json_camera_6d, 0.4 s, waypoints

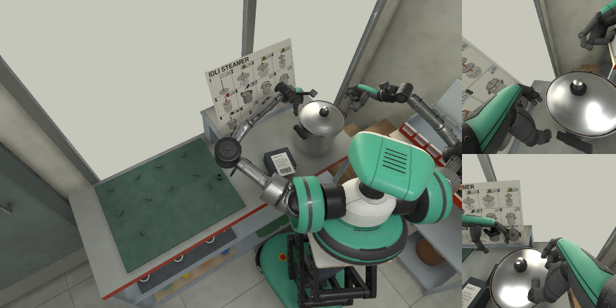R 498 -218 1279, -62 53 57, -26 -83 49, 26, tips 16 18 107, 16 76 107, 6 44 74, -10 41 66, -21 39 59. L 298 -208 1318, 26 58 77, -29 81 -51, 60, tips 15 -9 124, 24 -84 125, 6 -84 126, -10 -40 66, -21 -39 59. Base. Camera 1252, 0 -54 -84
{"right": {"position": [0.498, -0.218, 1.279], "rotation": [-0.740, -0.159, -0.654, -0.257, -0.831, 0.493], "gripper": 0.026, "thumb": [0.016, 0.018, 0.107], "index": [0.016, 0.076, 0.107], "middle": [0.006, 0.044, 0.074], "ring": [-0.010, 0.041, 0.066], "little": [-0.021, 0.039, 0.059]}, "left": {"position": [0.298, -0.208, 1.318], "rotation": [0.920, 0.098, -0.379, -0.295, 0.810, -0.507], "gripper": 0.060, "thumb": [0.015, -0.009, 0.124], "index": [0.024, -0.084, 0.125], "middle": [0.006, -0.084, 0.126], "ring": [-0.010, -0.040, 0.066], "little": [-0.021, -0.039, 0.059]}, "base": [0.000, 0.000, 0.000]}

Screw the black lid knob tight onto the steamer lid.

{"done": true}
